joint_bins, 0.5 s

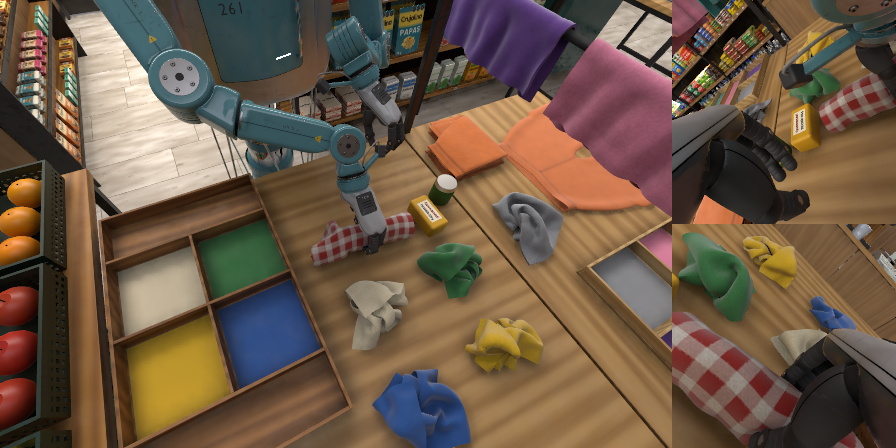R joints 64 -8 -86 52 22 -64 76, 559 73 795, 0 0 -100, 100 0 0, 40, tips 16 11 124, 18 68 126, 4 66 127. L joints 10 18 -35 134 -22 -106 56, 388 188 883, 7 4 -100, -88 -46 -9, 22, tips 15 -28 124, 21 -65 125, 4 -65 126. Torso joints 324. Base. Camera 822 -151 1379, -47 26 -85, 42 91 4

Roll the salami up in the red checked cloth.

123 124 126 116 124 137 129 67 128 128 128 128 128 128 128 128 128 128 128 128 128 128 128 128 59 128 128 128 128 128 128 128 128 128 128 128 128 128
